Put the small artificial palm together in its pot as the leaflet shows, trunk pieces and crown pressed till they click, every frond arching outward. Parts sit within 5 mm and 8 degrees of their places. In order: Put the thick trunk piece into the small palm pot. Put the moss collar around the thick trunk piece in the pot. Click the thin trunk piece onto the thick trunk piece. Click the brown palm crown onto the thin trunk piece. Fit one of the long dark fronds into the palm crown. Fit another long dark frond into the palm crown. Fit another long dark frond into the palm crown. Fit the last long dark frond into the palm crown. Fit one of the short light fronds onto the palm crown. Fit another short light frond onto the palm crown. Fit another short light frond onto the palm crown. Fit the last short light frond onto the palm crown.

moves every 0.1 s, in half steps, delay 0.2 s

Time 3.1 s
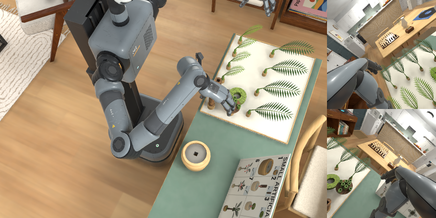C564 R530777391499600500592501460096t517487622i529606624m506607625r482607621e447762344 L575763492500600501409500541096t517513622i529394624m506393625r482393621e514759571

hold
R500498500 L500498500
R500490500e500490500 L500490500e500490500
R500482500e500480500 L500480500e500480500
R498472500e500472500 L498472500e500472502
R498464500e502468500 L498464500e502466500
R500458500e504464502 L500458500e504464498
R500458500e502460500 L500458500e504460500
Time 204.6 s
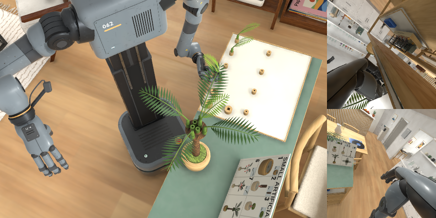C564 R406712324500600501542501409096t517487622i529606623m506607625r482607621e335713388 L540840460585476453547496588008t517465623i525440625m506441624r486457556e514759501

L457496524m500495500r500503506
L463498518r500502507
L475498515r500501506
L487498509r500500504
Lr500500503
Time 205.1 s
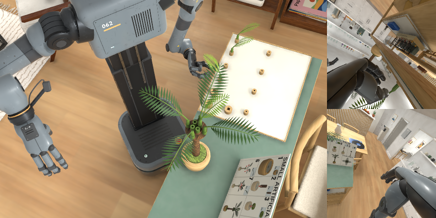C564 R405712324500600501542501409096t517487622i529606623m506607625r482607621e335713388 L529839466585475453548496588021t517472623i525435625m506435624r487460563e509758504

hold
hold
hold
L500502498
hold
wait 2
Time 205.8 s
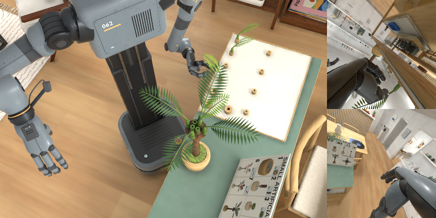C564 R405712324500600501542501409096t517487622i529606623m506607625r482607621e335713388 L528839466585475453548496588021t517472623i525434625m506435624r487460566e508759504

Lt499501500i500498500m500499500
Lt499509502i501488502m500493502r500501505
Lt499524502i502477502m500480503r500499524
Lt500533500i503467499m500472502r499473549
Lt501532497i503471497m500471500r496446550
Lm500478498r495436529
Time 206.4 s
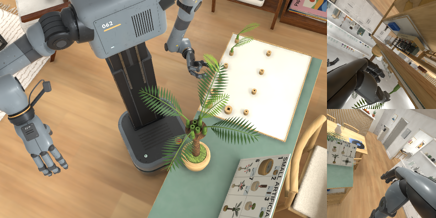C564 R405712324500600501542501409096t517487622i529606623m506607625r482607621e335713388 L528839466585475453548496588050t516487626i527418627m506422627r487461581e508758504

Lm500485497r497462508
Lr498482498
Lr499492498
hold
hold
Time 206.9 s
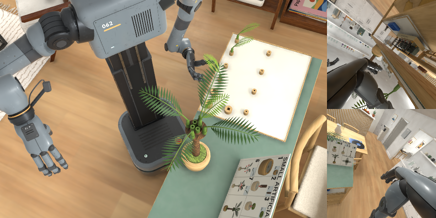C564 R405712324500600501542501409096t517487622i529606623m506607625r482607621e335713388 L528839466585475453548496588096t517512622i529396624m506393625r482398622e508758504

Lr500499500
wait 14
L499504520505506512500t500495501i500501500m500502500r500501500
L500508544513514525500t500488502i499506501m500507501r501507500
L502508568520520537500t500483501i499511500m500513500r501512500e553450551
L505506582525522550500t499486500i499509499m500512500r501512500
